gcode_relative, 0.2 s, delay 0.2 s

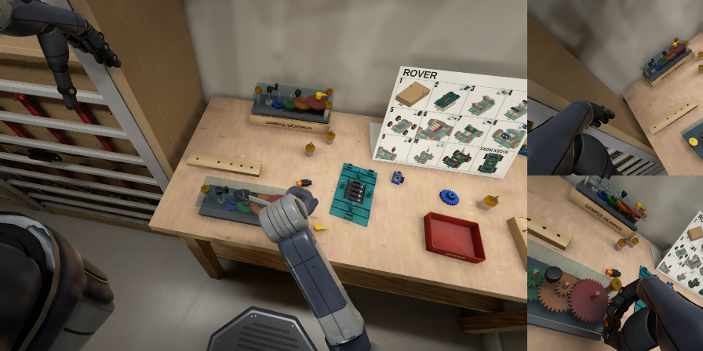R 403 8 84, 0 -1 -100, 97 -23 0, 16, tips 16 31 124, 24 61 125, 6 63 125, -10 41 57, -21 41 52. L 406 374 434, 0 0 -100, -100 0 0, 96, tips 15 12 123, 21 -106 124, 4 -106 125, -13 -107 122, -28 -104 102. Base. Head 12 55. Camera 103 18 685, 56 12 -82, 21 -98 0

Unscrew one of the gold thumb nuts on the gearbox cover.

T1 G91 G1 X0.0 Y0.0 Z0.0 A0.2 B-0.2 C17.9 S1.5
